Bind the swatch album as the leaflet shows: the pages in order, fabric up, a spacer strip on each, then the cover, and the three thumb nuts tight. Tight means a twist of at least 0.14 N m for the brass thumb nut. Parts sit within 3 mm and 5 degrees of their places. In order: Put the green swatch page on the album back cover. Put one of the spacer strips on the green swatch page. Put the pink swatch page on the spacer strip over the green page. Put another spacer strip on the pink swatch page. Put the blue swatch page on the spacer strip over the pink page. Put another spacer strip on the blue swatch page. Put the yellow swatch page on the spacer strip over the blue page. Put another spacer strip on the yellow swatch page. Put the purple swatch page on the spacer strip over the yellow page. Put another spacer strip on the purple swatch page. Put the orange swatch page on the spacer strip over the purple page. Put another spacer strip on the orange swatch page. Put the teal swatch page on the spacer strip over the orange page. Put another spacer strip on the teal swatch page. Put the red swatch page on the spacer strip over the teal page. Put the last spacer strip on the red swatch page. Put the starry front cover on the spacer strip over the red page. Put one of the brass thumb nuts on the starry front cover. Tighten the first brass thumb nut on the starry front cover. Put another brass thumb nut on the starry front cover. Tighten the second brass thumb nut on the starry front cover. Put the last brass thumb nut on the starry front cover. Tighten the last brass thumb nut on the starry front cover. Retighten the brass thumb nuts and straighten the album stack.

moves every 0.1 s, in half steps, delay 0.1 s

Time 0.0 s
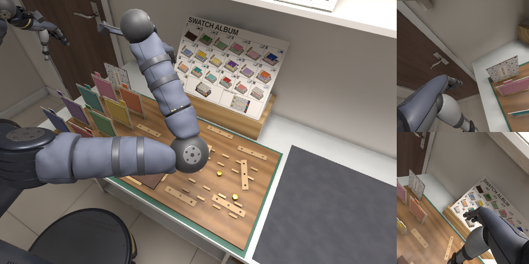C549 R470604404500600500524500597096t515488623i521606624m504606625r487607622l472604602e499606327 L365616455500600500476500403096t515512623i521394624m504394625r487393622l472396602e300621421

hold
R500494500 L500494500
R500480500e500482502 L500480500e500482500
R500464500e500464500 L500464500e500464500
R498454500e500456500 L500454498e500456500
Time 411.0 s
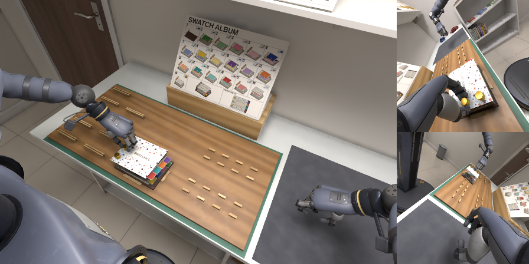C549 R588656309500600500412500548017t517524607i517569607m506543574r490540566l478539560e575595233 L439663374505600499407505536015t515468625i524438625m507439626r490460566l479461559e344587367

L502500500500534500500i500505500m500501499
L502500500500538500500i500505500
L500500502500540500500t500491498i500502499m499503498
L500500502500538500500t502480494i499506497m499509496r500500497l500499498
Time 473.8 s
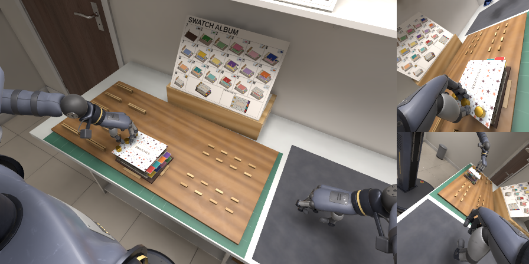C549 R588656309500600500412500548017t517524607i517569607m506543574r490540566l478539560e575595233 L439663381505600502407505465014t515469625i524442626m506439625r490460566l478461559e337598359

Lt503469487i497514494m499513494r500500497l501499497
Lt503471488i497515494r500500497
L500498502502504498500r500500497l500500498
L499498504502518500500r500500497l500500498
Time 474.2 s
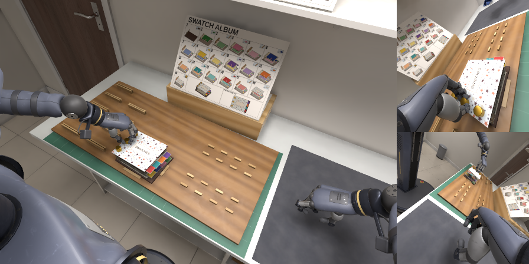C549 R588656309500600500412500548017t517524607i517569607m506543574r490540566l478539560e575595233 L439663381505600502406505465009t516466624i524443625m505440625r490460562l479460556e337598359

L499498504500532500500t502472488m500513494r500500497l500500498
L501498504500540498500
L501498504500542498500t500473488r500499497l500499498
L501498504500542500500
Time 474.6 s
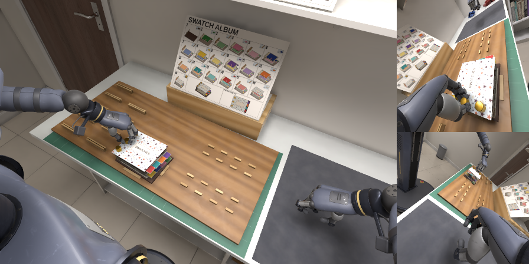C549 R588656309500600500412500548017t517524607i517569607m506543574r490540566l478539560e575595233 L438663381505600501401505488008t519465624i524442625m505441624r490460559l479460554e337598359

L501498504500540500500t496474488l500499498
L502498502500526498500
Lt493474488i497516493r499499499l500499499
hold
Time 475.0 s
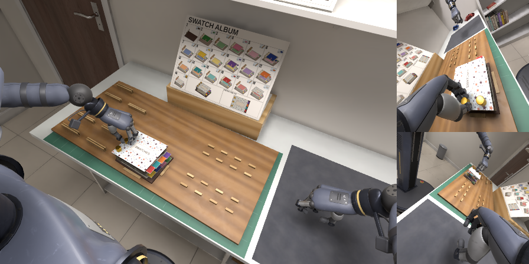C549 R588656309500600500412500548017t517524607i517569607m506543574r490540566l478539560e575595233 L438663382505600500401505510008t521465624i524441626m505442624r490459557l478459552e340599361

L502498500500502500500
Lt493474488m501510495r500498499
hold
L502498500500502500500t492474488
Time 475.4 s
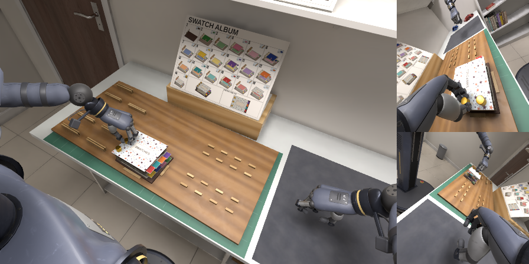C549 R588656309500600500412500548017t517524607i517569607m506543574r490540566l478539560e575595233 L438663382505600500401505511009t521465624i524441625m506442624r490457556l478458551e340599361

L500498500500514500500
L500496500500526500500t491473487
L502496500500524500500
L502498500500516500500
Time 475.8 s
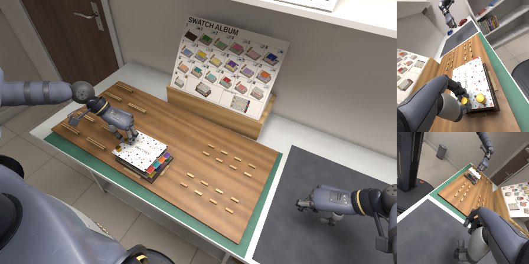C549 R588656309500600500412500548017t517524607i517569607m506543574r490540566l478539560e575595233 L439663382505600499403505523009t521466624i524441625m506442624r490457555l478458551e341599363

L500500500500496500500t489473488
hold
hold
hold
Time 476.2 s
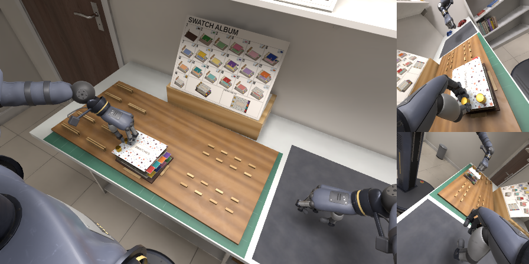C549 R588656309500600500412500548017t517524607i517569607m506543574r490540566l478539560e575595233 L439663382505600499403505522009t520466624i524442625m506442624r490457555l478458551e341600363

hold
L500496498500512500500t492472487i497515494m499509496
L500496498500524500500
L500496498500530500500
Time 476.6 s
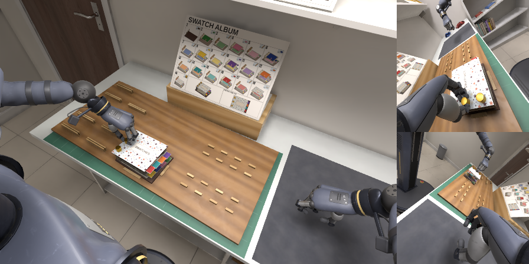C549 R588656309500600500412500548017t517524607i517569607m506543574r490540566l478539560e575595233 L439663382505600499404505527009t516466624i524442625m506442624r490457555l478458551e342600363

L500496498500528500500
L500496498500518500500
hold
hold
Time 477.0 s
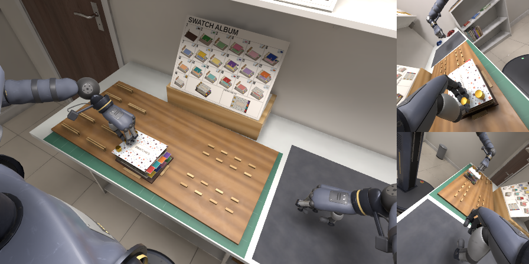C549 R588656309500600500412500548017t517524607i517569607m506543574r490540566l478539560e575595233 L438663382505600498409506541009t516466624i525442625m505442624r490457555l478458551e344601365

L500498498500500500500
hold
hold
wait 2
L500498498500486500500t497480493i497512496m501508497
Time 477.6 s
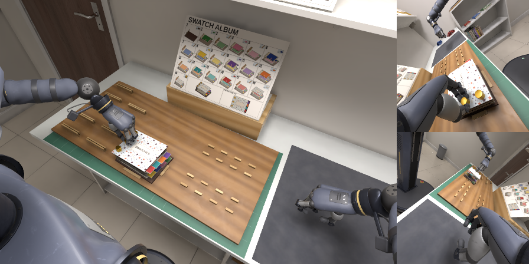C549 R588656309500600500412500548017t517524607i517569607m506543574r490540566l478539560e575595233 L438663382505600498409506541009t516466624i525442625m505442624r490457555l478458551e344601365

L500496498500474502500t497493498i499504499m500503499
L502496498500480502500t500501500i500499500m500499500
L502496498t500502500i500498500m499498500
L500494498t500502500i500496500m500497500
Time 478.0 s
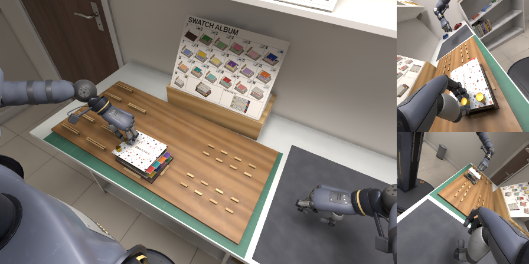C549 R588656309500600500412500548017t517524607i517569607m506543574r490540566l478539560e575595233 L439663382505600499404505528013t516469624i525441626m505441625r490457555l478458551e342600363

L498490500t500502500i500495500m500496500
L498486500t499504499i500494500m501495500r500502504l501502503
L498482500i499495500l500501503
L498482500t499502500m501497501r500502507l500501504
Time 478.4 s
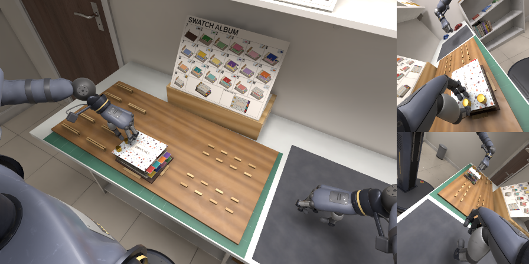C549 R588656309500600500412500548017t517524607i517569607m506543574r490540566l478539560e575595233 L439661381505600499404505528022t516472624i525435625m505436625r490458558l478459553e342600363

L500482500r500500504l500501502
Lr500500502l501502504
L500496500r500500502
Ll501501503
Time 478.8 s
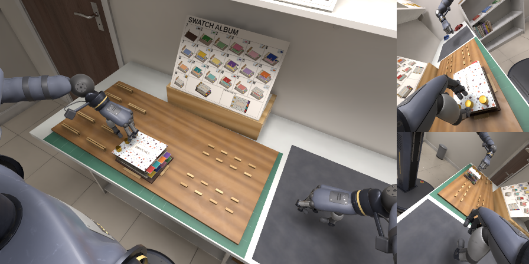C549 R588656309500600500412500548017t517524607i517569607m506543574r490540566l478539560e575595233 L438658381505600499404505528025t515473624i524433626m506433626r490459563l479461558e342599363

Lr500500502
Lr500500502l500500501
L502496502500496500500
L503494504500490500500r500501501
L509494511500480500500
L512498516500468500500
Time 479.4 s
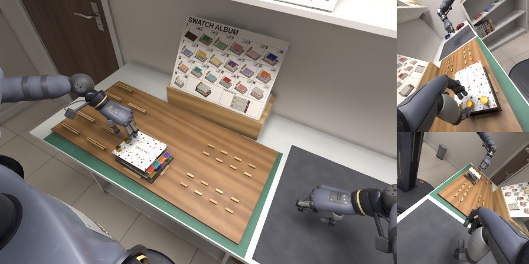C549 R588656309500600500412500548017t517524607i517569607m506543574r490540566l478539560e575595233 L439657382505600499403505523025t515473624i524433626m506433626r490460566l479461559e341598363

L515500520500460500500
L517500524500458498500
L517500524500458498500
L515502522500460500500
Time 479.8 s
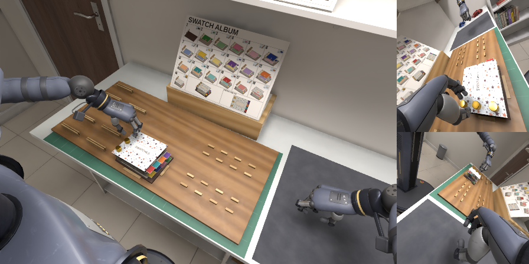C549 R588656309500600500412500548017t517524607i517569607m506543574r490540566l478539560e575595233 L442657386505600500400505498025t515473624i524433626m506433626r490460566l479461559e341598363

L512504516500468500500
L509510511500476500500
L503518506500486500500
L501520504
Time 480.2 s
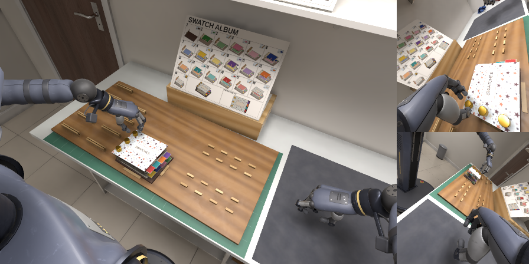C549 R588656309500600500412500548017t517524607i517569607m506543574r490540566l478539560e575595233 L445659390505600501404505473025t515473624i524433626m506433626r490460566l479461559e343600364

L500518502
L498514500
L498510498
L500506500
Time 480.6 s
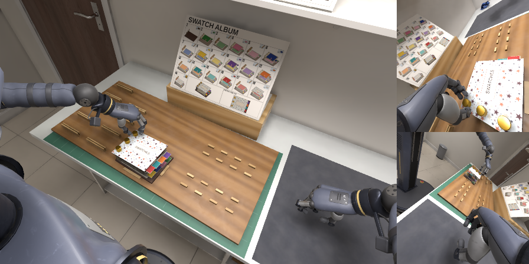C549 R588656309500600500412500548017t517524607i517569607m506543574r490540566l478539560e575595233 L445662391505600501404505472025t515473624i524433626m506433626r490460566l479461559e343601364

hold
L500502500
hold
hold
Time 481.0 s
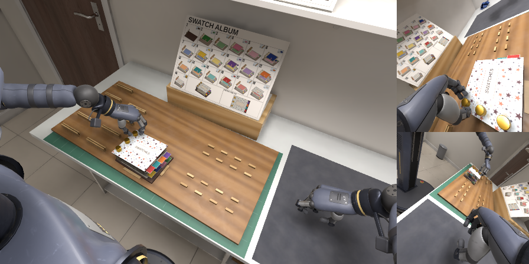C549 R588656309500600500412500548017t517524607i517569607m506543574r490540566l478539560e575595233 L445663391505600501404505472025t515473624i524433626m506433626r490460566l479461559e343601364

hold
L500498500502500500500t500495500i500506500m500506500
hold
L500500498t500495500i500506500m500506500
Lt500501500i500506500m500506500
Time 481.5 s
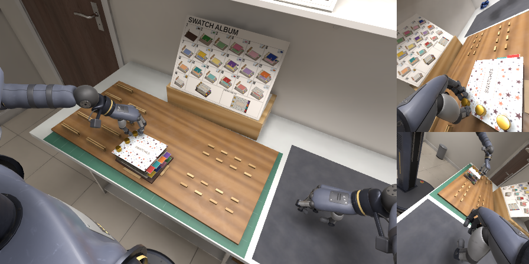C549 R588656309500600500412500548017t517524607i517569607m506543574r490540566l478539560e575595233 L445663391505600502404505472018t515470624i524437626m506438626r490460566l479461559e343601364

Lt500501500i500506500m500503500
L500500500i500506500m500500499
L498500500t501492498i499503499m500504498
Lt502480494i498507497m500509496r500499498l500499498
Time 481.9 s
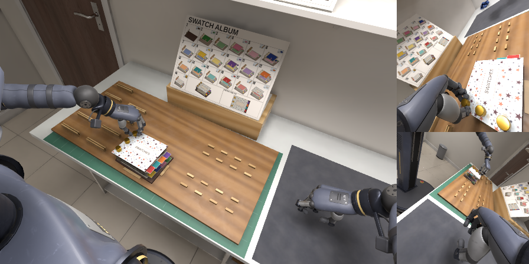C549 R588656309500600500412500548017t517524607i517569607m506543574r490540566l478539560e575595233 L445663391505600502404505472015t515471625i524443626m506440626r490460566l479461559e343601364

Lt503476492i498509495m500512495r500500497l501499497
Li498510495r500500497
L500500500500502500500t502479493i498511496m499513494r500500497l501499498
L500498500500516500500r500500497l500500498
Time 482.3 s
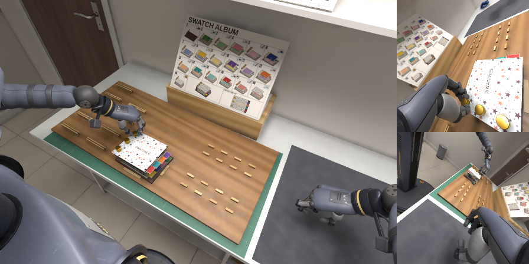C549 R588656309500600500412500548017t517524607i517569607m506543574r490540566l478539560e575595233 L444663391505600502404505472011t516467624i524443625m507441626r490460563l479460556e343601364

L500498502500532500500r500500497l500500498e509490509
L500498502500540500500r500500497l500500498
L500498502500542500500
L500498502500542500500t500480493r500499497l500499498
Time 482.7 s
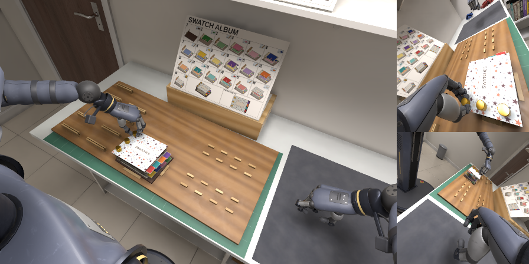C549 R588656309500600500412500548017t517524607i517569607m506543574r490540566l478539560e575595233 L444663391505600500400505495010t517467624i525443626m506442625r490460559l479460554e344600365

L502498500500540498500
L500496500500526498500t496478492i497512495l500499498
Lt495475490i496514494r499499499
Lt495472488i496515493m499512494l500499499
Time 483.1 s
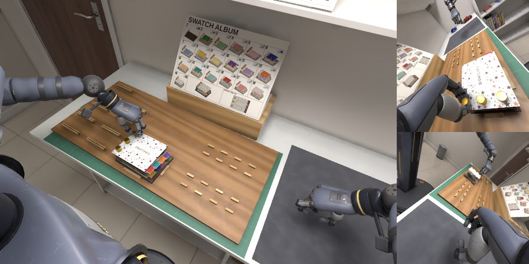C549 R588656309500600500412500548017t517524607i517569607m506543574r490540566l478539560e575595233 L445663391506600499402506518009t520467624i525442626m506444625r490459557l478459552e348602367

Lt495471487i496516493r500499499
Lr500499499
Lt495472488
hold
L500494502t494473488i497517493r500499500
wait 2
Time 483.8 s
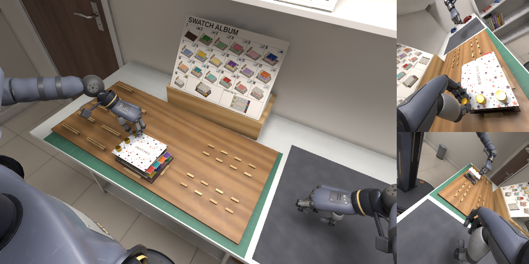C549 R588656309500600500412500548017t517524607i517569607m506543574r490540566l478539560e575595233 L445663391506600499402506518008t519466624i524442626m504444625r490457556l478458551e348602367

L500496502502510500500t493472488
L502496502502520500500
L502494500500524500500
L500494500500522500500
